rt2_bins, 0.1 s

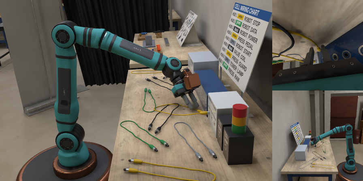R 752 -109 22, 44 -57 -69, 79 61 0, 25. Base. Camera 674 -1350 608, -14 92 -37, 99 12 -8

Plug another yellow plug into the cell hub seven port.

0 128 128 128 128 128 128 196 128 128 128
